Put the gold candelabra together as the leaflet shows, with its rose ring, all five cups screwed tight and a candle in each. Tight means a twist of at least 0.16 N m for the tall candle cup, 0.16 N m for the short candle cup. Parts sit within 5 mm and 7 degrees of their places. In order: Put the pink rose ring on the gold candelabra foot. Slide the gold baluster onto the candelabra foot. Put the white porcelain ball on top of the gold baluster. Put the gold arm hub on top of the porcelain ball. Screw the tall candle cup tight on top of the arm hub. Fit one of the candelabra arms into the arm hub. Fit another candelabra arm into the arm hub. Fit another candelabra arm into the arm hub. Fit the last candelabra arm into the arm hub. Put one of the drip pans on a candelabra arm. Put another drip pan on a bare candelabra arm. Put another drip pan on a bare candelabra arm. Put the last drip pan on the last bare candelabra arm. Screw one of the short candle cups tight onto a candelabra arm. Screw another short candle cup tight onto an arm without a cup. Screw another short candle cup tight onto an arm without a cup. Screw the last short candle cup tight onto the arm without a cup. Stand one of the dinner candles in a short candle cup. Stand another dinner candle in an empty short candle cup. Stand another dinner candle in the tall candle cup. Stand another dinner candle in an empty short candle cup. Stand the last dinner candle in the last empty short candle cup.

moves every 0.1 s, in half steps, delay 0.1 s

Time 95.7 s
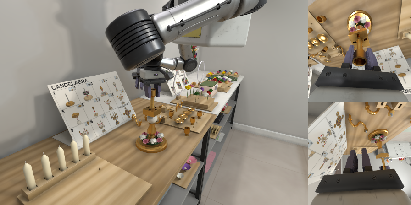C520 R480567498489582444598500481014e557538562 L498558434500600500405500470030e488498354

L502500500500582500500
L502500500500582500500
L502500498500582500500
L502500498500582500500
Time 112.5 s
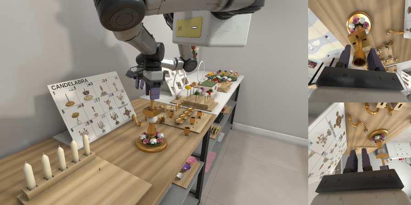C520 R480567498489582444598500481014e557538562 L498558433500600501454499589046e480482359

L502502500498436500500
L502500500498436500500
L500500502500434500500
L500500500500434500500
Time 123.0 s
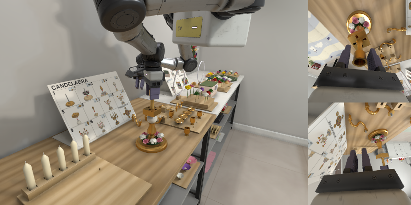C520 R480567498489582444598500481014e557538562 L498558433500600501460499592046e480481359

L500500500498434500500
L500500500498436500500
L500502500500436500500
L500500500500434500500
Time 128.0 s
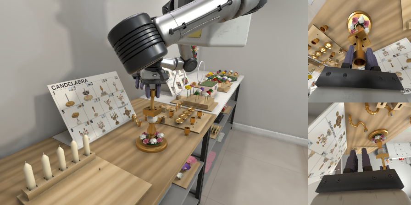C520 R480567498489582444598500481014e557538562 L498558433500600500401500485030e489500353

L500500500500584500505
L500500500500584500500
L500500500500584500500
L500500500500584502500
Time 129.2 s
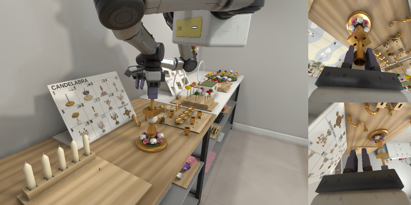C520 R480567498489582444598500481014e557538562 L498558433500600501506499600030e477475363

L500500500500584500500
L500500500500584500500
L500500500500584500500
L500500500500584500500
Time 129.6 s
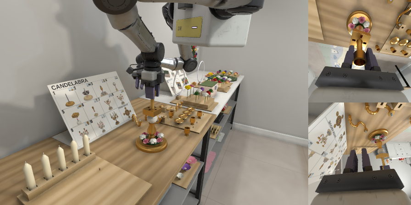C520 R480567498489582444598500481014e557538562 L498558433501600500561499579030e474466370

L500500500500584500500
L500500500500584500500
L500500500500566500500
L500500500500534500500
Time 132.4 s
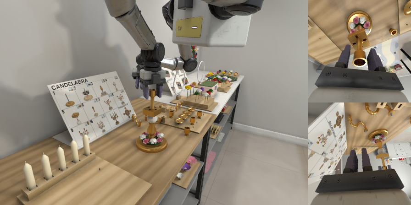C520 R480567498489582444598500481014e557538562 L498558433501600500589499545047e473461375

L500500500500434500500
L502500500500436500500
L500500500500436500500
L500500500500434500500
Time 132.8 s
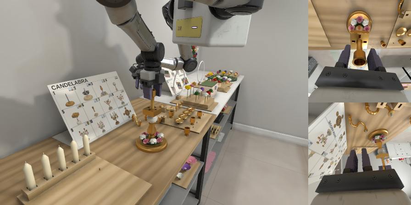C520 R480567498489582444598500481014e557538562 L499558433501600501559499580047e475467369

L500500500500434500500
L500502500500434500500
L500502500500436500500
L498500500500436500500
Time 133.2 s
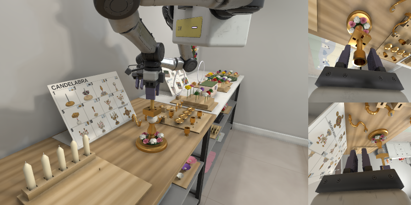C520 R480567498489582444598500481014e557538562 L498558433501600501517499599047e477474364

L500500500500434500500
L500500500500434500500
L500500500500436500500
L500500500500436500500
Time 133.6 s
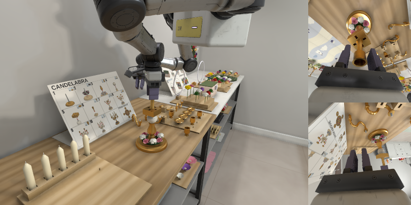C520 R480567498489582444598500481014e557538562 L498558433500600501471499596047e480481359

L500500500498434500500
L502500502500434500500
L500500500500434500500
L500500500500436500500
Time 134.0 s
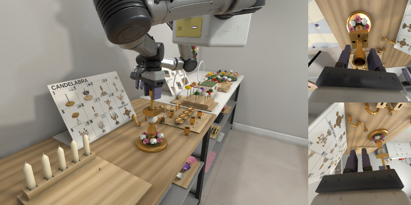C520 R480567498489582444598500481014e557538562 L498558434500600501431499572047e483488356

L500502500500436500500
L500502500500434500500
L500500500500434500500
L500500500500436500500
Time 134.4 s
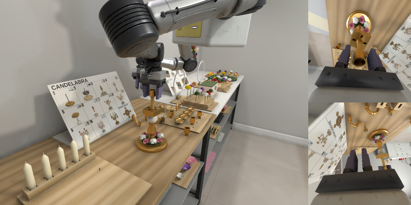C520 R480567498490582444598500481014e557538562 L498558433500600501406499533047e486495354

L500500500500436500500
L500500500498434500500
L500500500498434500500
L500500500500448500500
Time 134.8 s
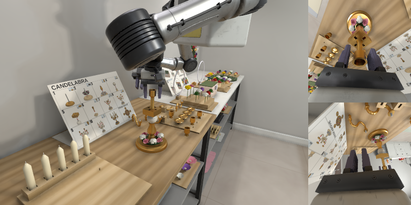C520 R480567498489582444598500481014e557538562 L498558433500600500401500487047e490502353

hold
L500500500500494500500
hold
L500500500
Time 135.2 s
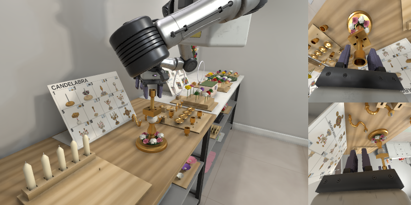C520 R480567498489582444598500481014e557538562 L498558433500600500403500476047e491503352

hold
hold
hold
L500500500500500500496
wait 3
L500500500500500500496
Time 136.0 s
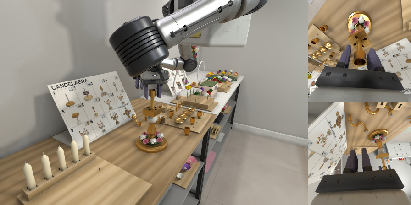C520 R480567498489582444598500481014e557538562 L499558433500600500403500476043e491503352

hold
L500500500500500500496
hold
L500500500500500500496
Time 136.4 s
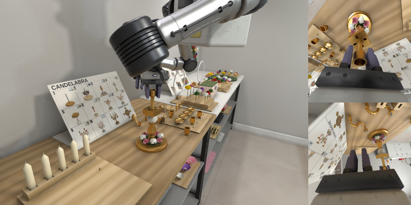C520 R480567498489582444598500481014e557538562 L499558433500600500403500476035e491503352

hold
L500500500500500500496
hold
L500500500500500500496
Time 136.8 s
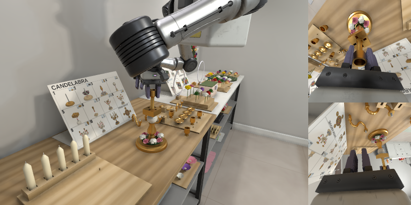C520 R480567498489582444598500481014e557538562 L498558433500600500403500476030e491503352

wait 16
L500500500500518500500
L500500500500550500500
L500500500500574500500
L500500500500582500500
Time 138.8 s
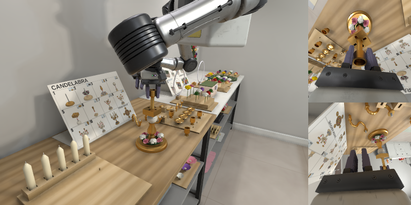C520 R480567498489582444598500481014e557538562 L498558433500600500400500498030e489499353

L500500500500584500500
L500500500500584502500
L500500500500584502500
L500500500500584500500
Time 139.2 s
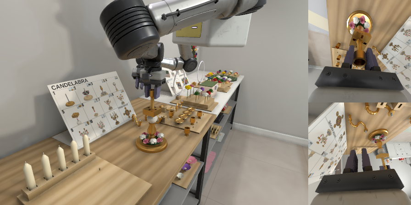C520 R480567498489582444598500481014e557538562 L498558433500600500416500554030e484491355

L500500500500586500500
L500500500500586500500
L500500500500584500500
L500500500500584500500
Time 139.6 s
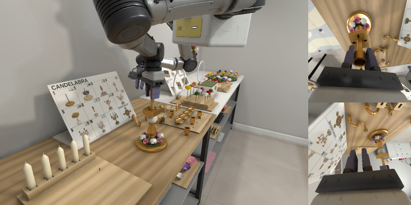C520 R480567498489582444598500481014e557538562 L498558433500600501462500592030e480483359

L500500500500584500500
L502500500500584500500
L502500500500584500500
L502500500500584500500
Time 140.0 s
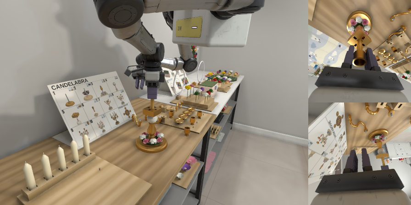C520 R480567498489582444598500481014e557538562 L498558433500600501520499598030e477474364

L502500500500584500500
L502500500500584500500
L502500500500586500500
L500500500500586500505
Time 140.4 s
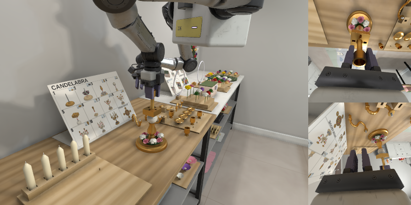C520 R480567498489582444598500481014e557538562 L498558433501600500572499570030e474466371

L500500500500584500500
L500500500500566500500
L500500500500534500500
hold
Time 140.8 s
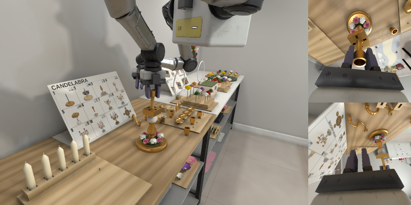C520 R480567498489582444598500481014e557538562 L498558433501600500597499525030e472459377

hold
hold
hold
L500500500500500500517
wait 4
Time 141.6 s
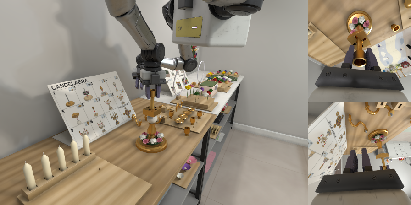C520 R480567498489582444598500481014e557538562 L498558433501600500597499524037e472459377

hold
hold
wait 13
L500500500500486500500
L500500500500462500500
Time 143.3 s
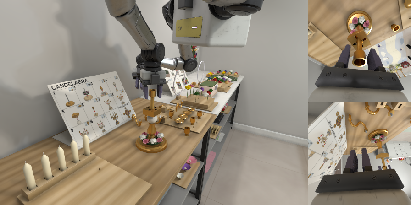C520 R480567498489582444598500481014e557538562 L498558433501600500597499524047e472459376

L500500500500442500500
L500500500500434500500
L500500500500434500500
L500500500500434500500
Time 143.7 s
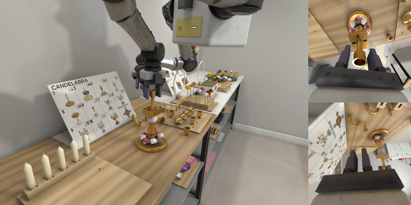C520 R480567498489582444598500481014e557538562 L498558433501600500580499560047e474465371

L502500500500436500500
L500500500500436500500
L500500500500436500500
L500500500500434500500
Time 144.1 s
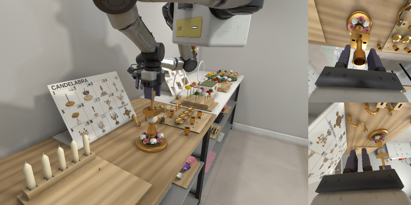C520 R480567498489582444598500481014e557538562 L498558433501600501544499590047e476472365

L500500500500434500500
L500502500500434500500
L500502500500436500500
L500500500500436500500
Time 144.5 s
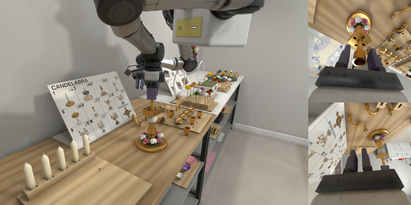C520 R480567498489582444598500481014e557538562 L499558433501600501499499600047e479479361

L500500500500434500500
L500500500500434500500
L502500500500434500500
L500500500498436500500
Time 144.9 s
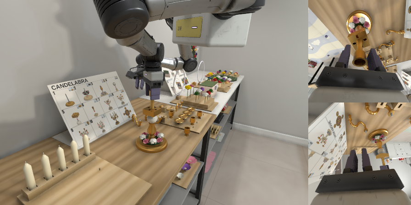C520 R480567498489582444598500481014e557538562 L499558433500600501454499589047e482486357

L500500500498436500500
L500500502500434500500
L500500502500434502500
L500502500500434500500
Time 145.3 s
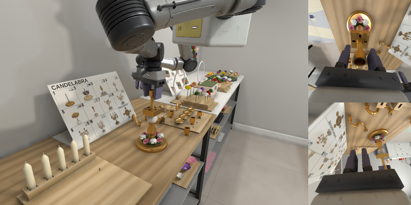C520 R480567498489582444598500481014e557538562 L499558434500600501419500559047e485492355

L500502500500436500500
L500500498500436500500
L500500498500436500500
L500500500500434500500
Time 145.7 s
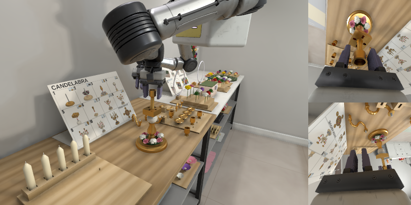C520 R480567498489582444598500481014e557538562 L499558433500600500401500517047e489499353

L500500500500434500500
L500500500500448500500
L500500500500474500500
hold
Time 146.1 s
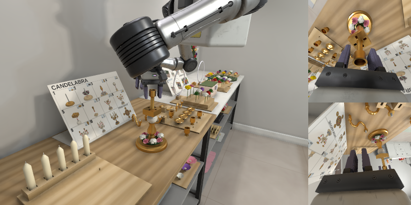C520 R480567498490582444598500481014e557538562 L499558433500600500403500477047e492504352

L498500502
L498500500500500500500
hold
hold
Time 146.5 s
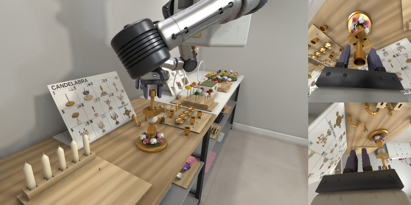C520 R480567498489582444598500481014e557538562 L498558433500600500403500476047e492504352

hold
L500500500500500500496
hold
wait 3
L500500500500500500496
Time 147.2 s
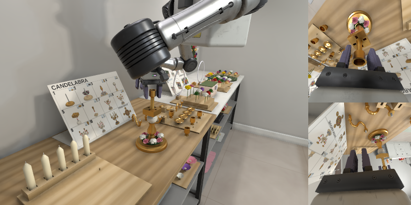C520 R480567498489582444598500481014e557538562 L498558433500600500403500476043e492504352

hold
L500500500500500500496
hold
L500500500500500500496
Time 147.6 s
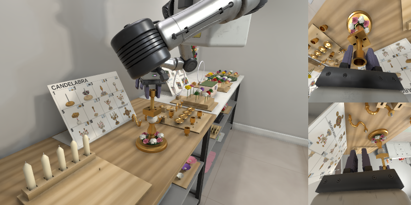C520 R480567498489582444598500481014e557538562 L498558433500600500403500476035e492504352

hold
L500500500500500500496
hold
hold
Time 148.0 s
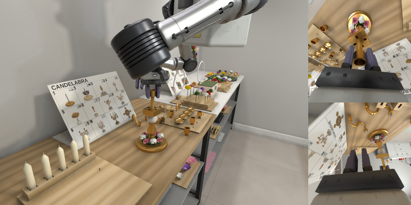C520 R480567498489582444598500481014e557538562 L498558433500600500403500476030e492504352

hold
L498500500500500500496
hold
hold
L500500500
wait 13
L500500500500502500500
hold
L500500500500504500500
hold
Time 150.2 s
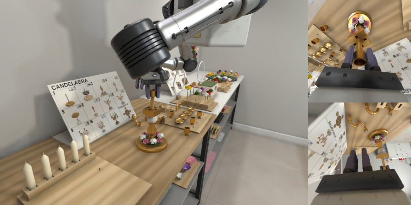C520 R480567498489582444598500481014e557538562 L498558433500600500403500477030e492504352

hold
L500500500500502500517e504508501
hold
hold
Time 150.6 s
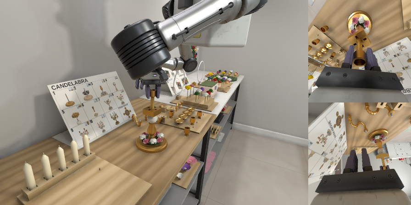C520 R480567498489582444598500481014e557538562 L498558433500600500402500479030e492505352

hold
hold
hold
hold
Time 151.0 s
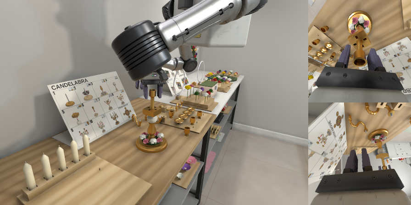C520 R480567498489582444598500481014e557538562 L498558433500600500402500479047e492505352

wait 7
L500500500500500500496
hold
hold
L500500500500500500496
hold
L500500500500500500496
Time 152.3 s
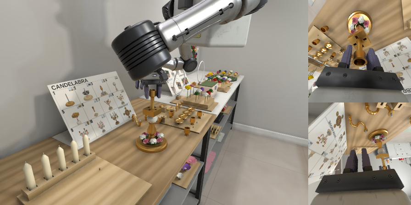C520 R480567498489582444598500481014e557538562 L498558433500600500402500479039e492505352

hold
L500500500500500500496
hold
L500500500500500500496
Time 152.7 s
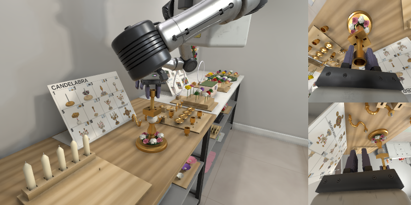C520 R480567498489582444598500481014e557538562 L498558433500600500402500479031e492505352

hold
hold
hold
L500500500500500500496
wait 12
L500500500500506500500
L500500500500518500500
L500500500500528500500
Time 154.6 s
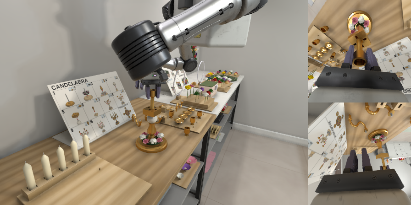C520 R480567498489582444598500481014e557538562 L498558433500600500402500481030e492504352

L500500500500532502500
L500500500500534502500
L500500500500534500500
L500500500500532500500
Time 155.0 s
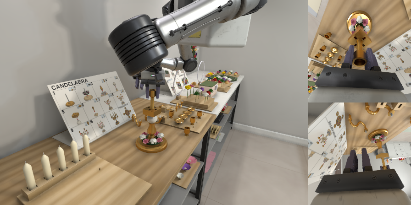C520 R480567498489582444598500481014e557538562 L498558433500600500400500504030e490501353

L500500500500532500500
L500500500500534500500
L500500500500534500500
L500500500500532500500
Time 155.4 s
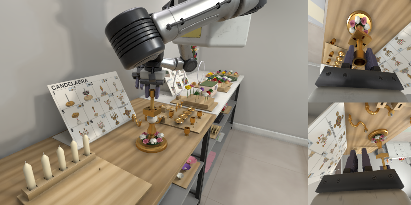C520 R480567498489582444598500481014e557538562 L498558433500600500404500527030e488498353

L500500500500532500500
L500500500500532502500
L500500500500534502500
L500500500500534500500
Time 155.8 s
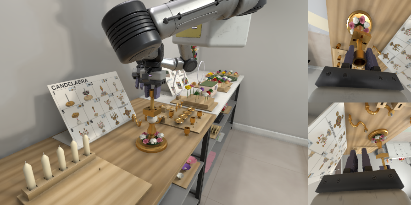C520 R480567498489582444598500481014e557538562 L498558433500600500412499548030e486495354

L500500500500532500500
L500500500500532500500
L500500500500534500500
L500500500500528500500
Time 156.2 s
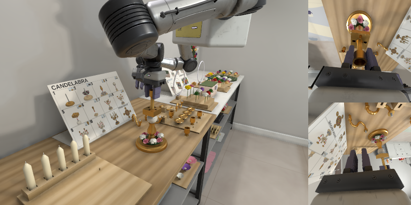C520 R480567498489582444598500481014e557538562 L498558433500600500426500567030e484492355

hold
hold
hold
L500500500500518502500
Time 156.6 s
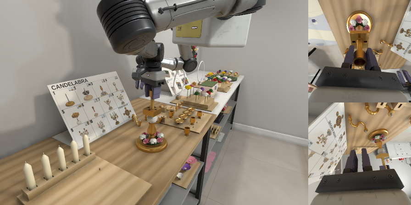C520 R480567498489582444598500481014e557538562 L498558433500600500432500573030e484491355

L500500500500550502500
L500500500500574500500
L500500500500582500500
L500500500500582500500
